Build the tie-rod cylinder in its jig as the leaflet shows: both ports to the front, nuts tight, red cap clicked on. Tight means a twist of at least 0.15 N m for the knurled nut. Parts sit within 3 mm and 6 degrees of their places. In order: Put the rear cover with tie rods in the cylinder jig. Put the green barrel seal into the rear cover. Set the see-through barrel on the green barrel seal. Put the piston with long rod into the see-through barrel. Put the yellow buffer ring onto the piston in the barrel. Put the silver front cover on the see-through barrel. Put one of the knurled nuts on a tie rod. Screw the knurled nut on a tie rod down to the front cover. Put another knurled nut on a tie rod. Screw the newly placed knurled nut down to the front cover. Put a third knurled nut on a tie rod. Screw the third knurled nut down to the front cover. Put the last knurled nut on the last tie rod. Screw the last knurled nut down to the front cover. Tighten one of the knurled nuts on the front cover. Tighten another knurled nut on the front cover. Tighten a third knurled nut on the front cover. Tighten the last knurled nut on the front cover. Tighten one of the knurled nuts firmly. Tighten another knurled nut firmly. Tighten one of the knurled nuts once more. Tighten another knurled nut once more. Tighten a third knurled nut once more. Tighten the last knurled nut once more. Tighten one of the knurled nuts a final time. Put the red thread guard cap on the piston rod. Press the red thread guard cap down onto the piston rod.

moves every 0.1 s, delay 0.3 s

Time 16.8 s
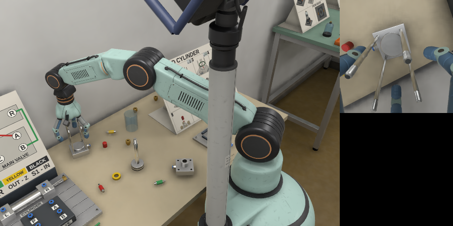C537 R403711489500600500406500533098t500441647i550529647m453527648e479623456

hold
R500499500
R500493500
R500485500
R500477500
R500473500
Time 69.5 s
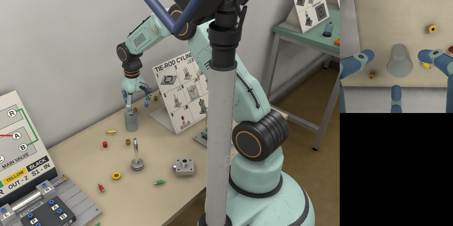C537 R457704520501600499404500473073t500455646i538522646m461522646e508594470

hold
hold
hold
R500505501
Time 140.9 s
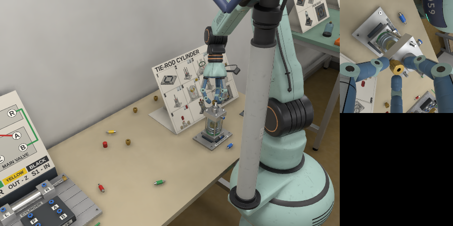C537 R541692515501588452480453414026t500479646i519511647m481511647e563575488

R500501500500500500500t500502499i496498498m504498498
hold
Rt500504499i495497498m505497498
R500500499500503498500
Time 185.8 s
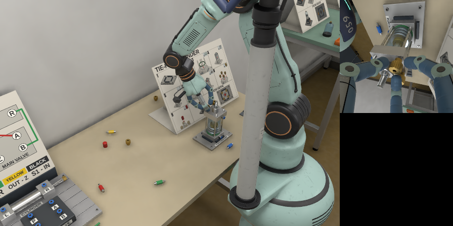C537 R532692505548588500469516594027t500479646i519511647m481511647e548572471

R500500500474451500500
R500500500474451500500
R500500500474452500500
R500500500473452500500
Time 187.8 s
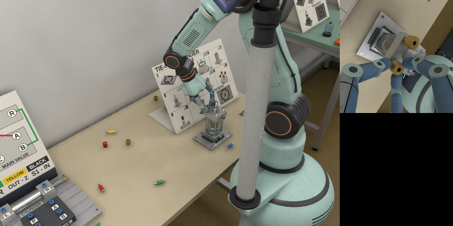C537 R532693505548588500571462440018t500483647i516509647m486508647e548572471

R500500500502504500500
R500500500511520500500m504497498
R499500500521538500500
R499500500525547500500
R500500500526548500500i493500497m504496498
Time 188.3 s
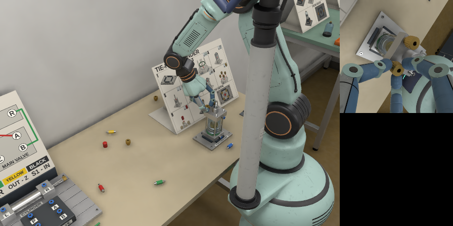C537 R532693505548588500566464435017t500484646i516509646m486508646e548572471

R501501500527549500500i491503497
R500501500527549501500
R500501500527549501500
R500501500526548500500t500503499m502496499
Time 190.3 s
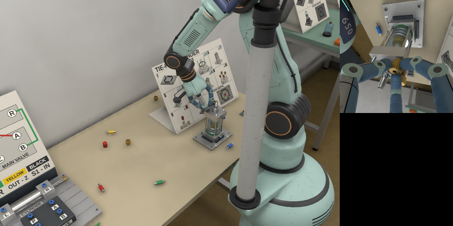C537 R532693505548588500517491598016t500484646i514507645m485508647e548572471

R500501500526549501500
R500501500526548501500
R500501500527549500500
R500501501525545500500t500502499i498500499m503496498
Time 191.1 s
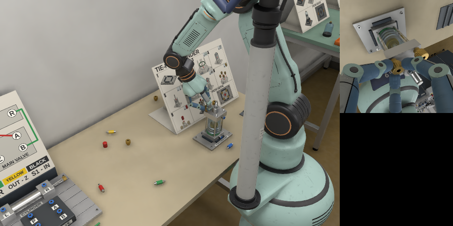C537 R532693505547588500587453488016t500486645i516509646m485506646e548572471

R500500500475453499500i501501500m499502500
R499501500474452500500t500499501i501501501m499501501
R499500500473452500500t500498501i502501501
R500500500474452500500t500498501m499501500
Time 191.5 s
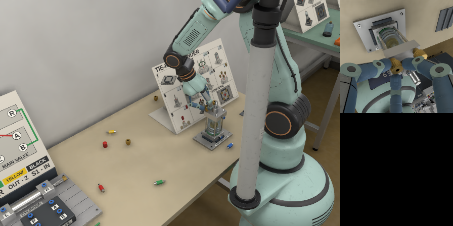C537 R532692505548588500585454528022t500482645i516510645m483510646e548572471

R500500500474451500500t500498501
R500500500474452500500
R500500501473452500500
R500500501473451500500
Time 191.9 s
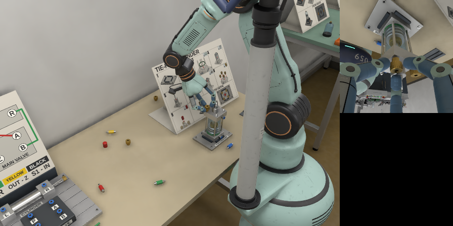C537 R532692505548588500539478589025t500480646i518511646m482510646e548572471

R500501500474451500500
R500500499474451500500
R500500500473451500500
R500500500474452499500
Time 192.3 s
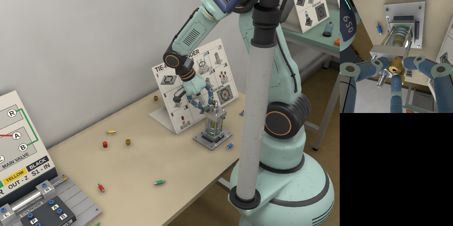C537 R532692505547588500461521590026t500479647i518511646m481511647e548572471

R500500500474452499500
R500500500474452500500
R500500500474452500500
R500500500474451500500
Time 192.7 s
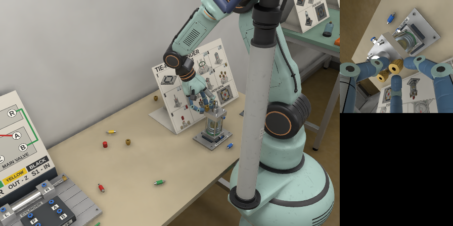C537 R532692505548588500418544537026t500479647i518511646m481511647e548572471

R500500500474451500500
R500500500474452500500
R500500500473452500500
R500500500473452499500
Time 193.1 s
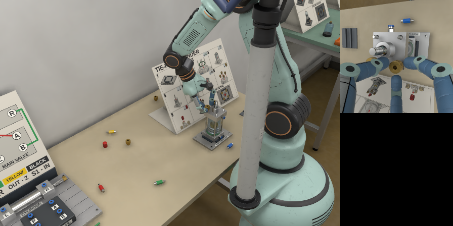C537 R532692505548588500421543457026t500479647i518511646m481511647e548572471

R500500500474452500500
R500500500474451500500
R500500500475452500500
R500500500474451500500
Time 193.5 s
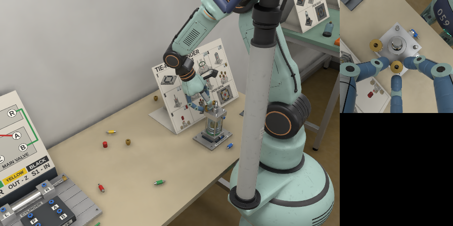C537 R532692505548588499475513404026t500479647i518511646m481511647e548572471

R500500500473451500500
R501500500475455500500t500505500i496497500m504498500
R501502500485472500500
R502503500495490500500t500505500m504497500
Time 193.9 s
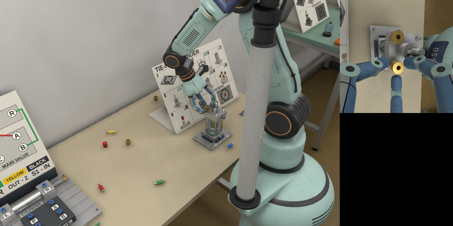C537 R531692505548588500545476414026t500479647i518511646m481511647e548572471

Rt500501500i499499500m501499500
Rt500503498i495497497m504497497
Rt500504498i494497497m505497497
hold
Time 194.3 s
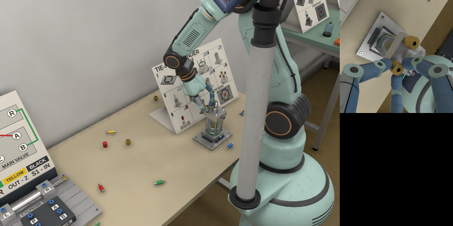C537 R532693505548588500570462440018t500484647i516509647m485509647e548572471

R500500500502504500500i495497498m503498499
R500500500511520500500
R500501500521538500500
R500500500525546500500m504498499
R500500500526549500500i493500498m504496498
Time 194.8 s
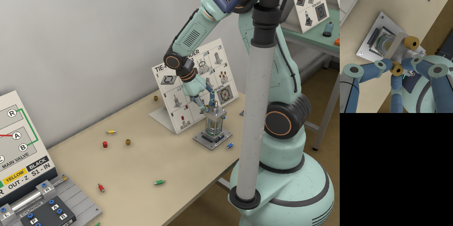C537 R532693505548588500566464434017t500484646i515508646m485508646e548572471

R500501499526549501500t500503499i491503498m505495498
R500501499526548501500i490502497
R500501500527548500500m503495498
R500501500526548499500t500505498
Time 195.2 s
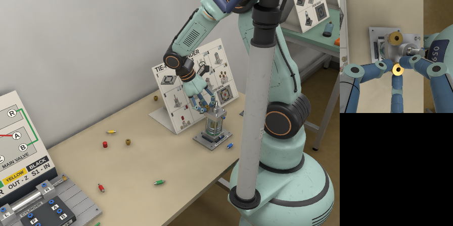C537 R532693506548588500506496400016t500485646i516505646m487509646e548572471

R500501500526548500500i492499497m502495499
R500500501526548500500
R500500500526549500500i495497498m501496499
R500500500527549500500
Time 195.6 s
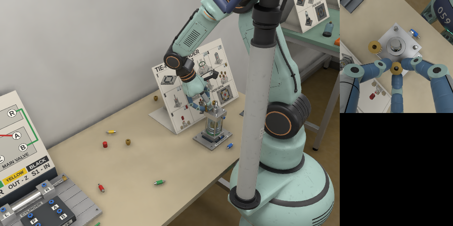C537 R532693505548588500440532427016t500483647i513509646m488508645e548572471

R501500499526548500500i494495497m501498499
R500501499527549500500
R500502500527549500500
R500502500527549500500i496497498m504499498
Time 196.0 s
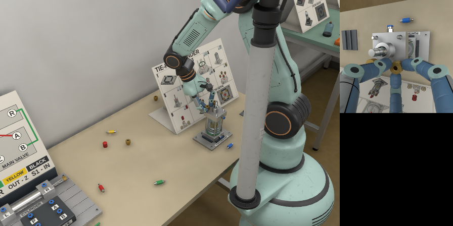C537 R532693506548588500412548500016t500483647i514509646m487506645e548572471

R500501500526549500500
R500501501526549500500
R500501501527549500500t500507497i496500500m504495498
R501501500527548500500
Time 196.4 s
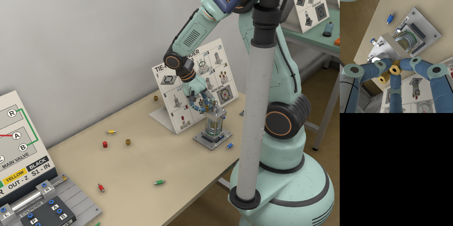C537 R532693505548588500441532574016t500483647i514506645m486508646e548572471

R501500500527548500500
R501500501526548500500t500505498i495501499m505493497
R500501501526548500500
R500501501526548500500
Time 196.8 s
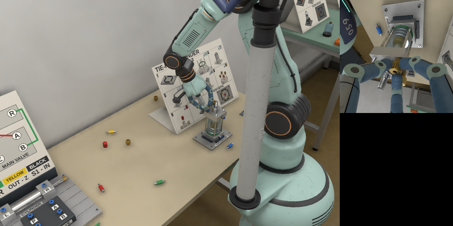C537 R532693505548588500508495600016t500485646i514506646m485509647e548572471

R501502500527548500500
R501502500527548500500
R501502500526548500500t500503499i494498497m505495497
R501501501525545500500t500502499i495498498m503496498
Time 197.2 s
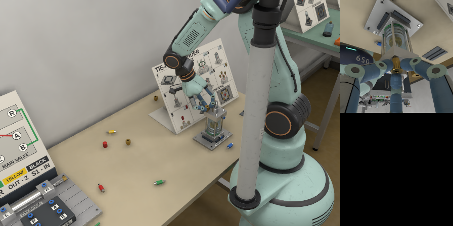C537 R532693505548588500570462560015t500486646i513508646m485508647e548572471

R501499501516528500500t500501500i497499499m501500500
R500498500504507500500t500498500i500500499m499502500
R500498500490481500500t500497500i502502499m497504500
R500499500479462500500t500496500i503502499m497504500
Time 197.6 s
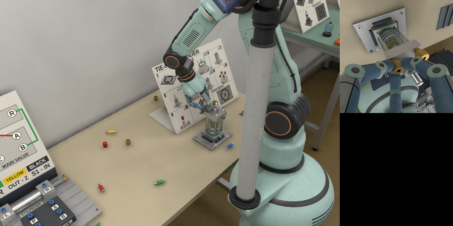C537 R532693505548588500587453489016t500486645i515508647m485507646e548572471

R500500500475453500500
R500500501474452500500t500497500m499501500
R500500500474452500500t500497500
R499500500474452500500t500498501
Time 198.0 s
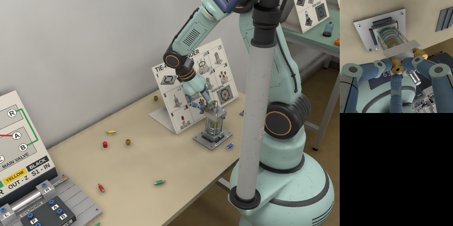C537 R532692505548588500581456538024t500482646i518510646m482511646e548572471

R499500500474452500500
R500501500473451500500
R501501500473451500500t500499500
R500500500474452500500
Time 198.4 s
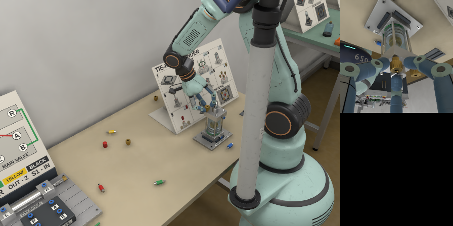C537 R531692505547588500539479589026t500479646i518511646m482511646e548572471

R500500500474451500500
R500500500474452500500
R500500500474452500500
R500500500474452500500
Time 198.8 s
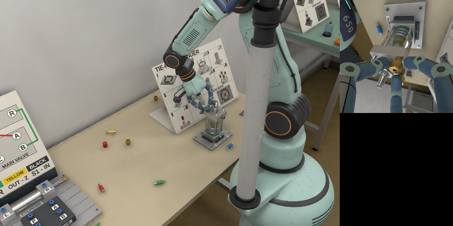C537 R532692505547588500468517593026t500479646i518511646m482511646e548572471

R500500500474452500500
R500500500474451500500
R500500500474452500500
R500500500474451499500
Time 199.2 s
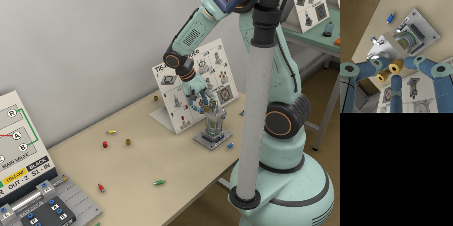C537 R532692505547588500418544537027t500478646i518511646m482511646e548572471

R500500500474451499500
R500500500473451500500
R500500500473452500500
R500500500474452500500
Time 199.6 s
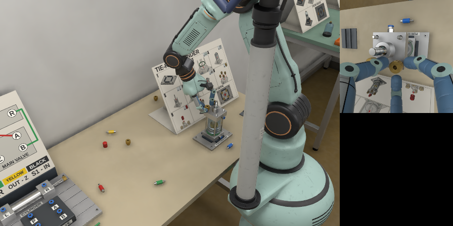C537 R532692505548588500421543456027t500478646i518511646m482511646e548572471

R500500500474451500500
R500500500474452500500
R500500500474452500500
R500500500474451500500
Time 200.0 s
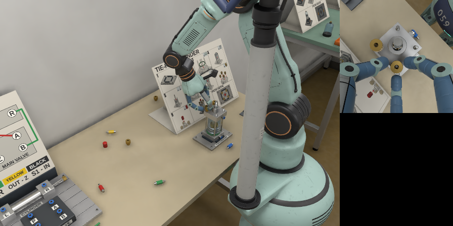C537 R532692506548588500475513404027t500478646i518511646m482511646e548572471

R500500500474451500500
R500500500475455500500t500505500i496498500m504498500
R501502500485473500500
R502503500494490500500t500505500i496498500m504498500
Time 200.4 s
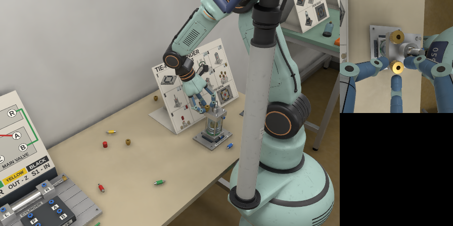C537 R531692505548588500545475414026t500478646i518511646m482511646e548572471

Rt500501500i499499500m501499500
Rt500503499i495497498m504497498
Rt500502499i496497498m503498498
Rt500503499i495497498m504498499
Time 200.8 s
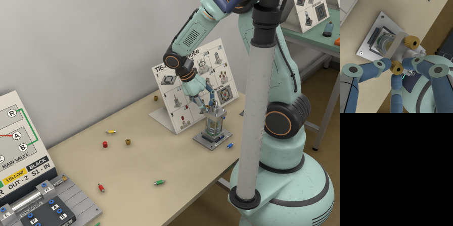C537 R532693505548588500570461440018t500483646i515509647m485509646e548572472

R500501500502503500500t500503499i495497498m504498499
R500501500511520500500m504498498
R500500500521538500500t500504498i494497497
R500500500526547500500i492497497m505496498
R500501500527549500500t500505498m505495498
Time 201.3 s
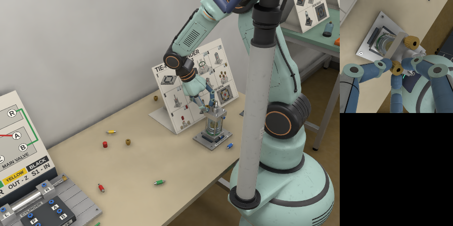C537 R532693505548588500567463435017t500484646i515509646m486509646e548572472

R501501500527549500500i491501497m505494497
R500501500526548500500i490500496
R500501500526549500500i490501496m504494497
R500502500527549500500i490501497m503494498
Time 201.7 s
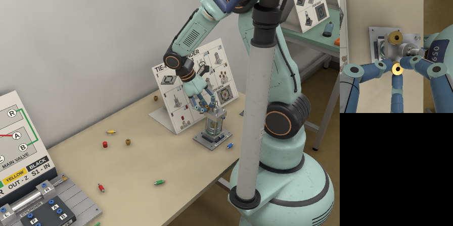C537 R532693505548588500507496400015t500485646i516506646m488509646e548572471

R500501500527549500500t500506497i490502497
R500501500527549500500
R500501500526548500500i493499498m502495499
R500501500526549500500i495497498
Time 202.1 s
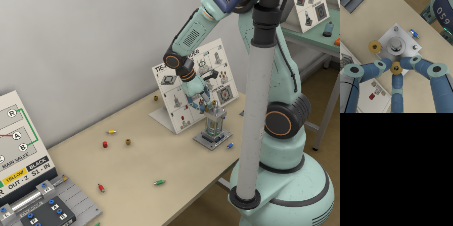C537 R532693505548588500440533427016t500483647i514508646m488508645e548572471

R500501500527549500500
R500501500526548500500
R500501500526549500500i496498499m505496498
R501501501526548500500
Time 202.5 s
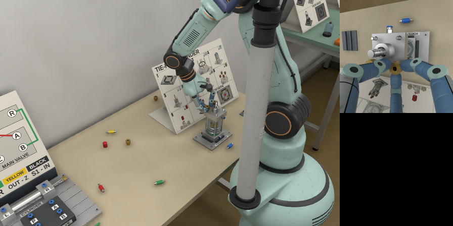C537 R532693505548588500412548501015t500483647i512508645m486507646e548572471

R501501501527549500500
R501502500527549500500i497497499m506496496
R501502500526549500500
R501502500526548500500
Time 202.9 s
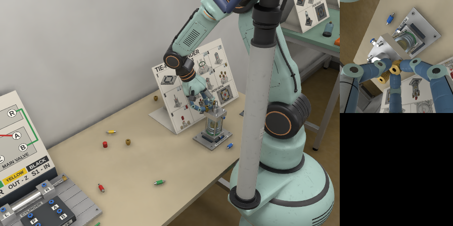C537 R532693505548588500441532574015t500483646i512508645m485507647e548572471

R501501500527549499500
R500501500527549499500
R500501500527549500500
R500501500526548500500
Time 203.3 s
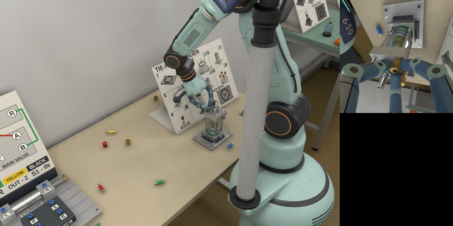C537 R532693505547588500508496600015t500484646i513507646m485507646e548572471

R501502500526549500500i494497497m506496497
R501502501527549500500
R501502501527548500500
R501502500525545500500
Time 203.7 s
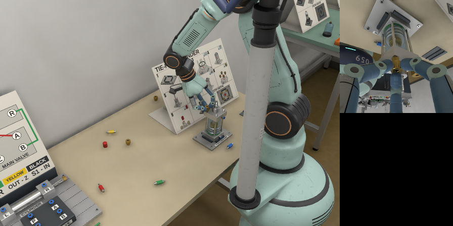C537 R532693505548588499575459551014t500486645i514508647m487508645e548572471

R501502501516528500500t500502500i491498496
R501502501506511500500
hold
hold
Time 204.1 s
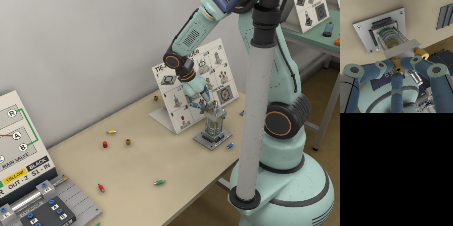C537 R532693505548588500587453486015t500486645i516507647m487509645e548572471

R500501500i492498497m503495499
R499499500t500501500i497499499m501498500
R498497501t500499500i501500500m499501500
R497494501t500497500i504501500m497502500
